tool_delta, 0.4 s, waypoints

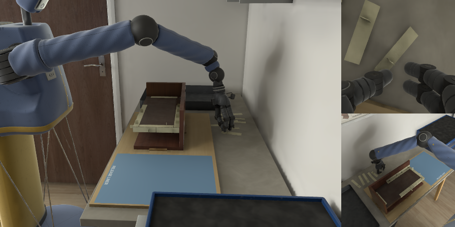R 270 609 1470, 17 96 -21, 35 -26 -90, 16, tips 0 -20 177, 15 18 178, -15 18 178. Base. Camera 649, 0 34 94, 100 0 0

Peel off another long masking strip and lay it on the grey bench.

R452484367505502470500t500500500i500500500m500499500 B500500500
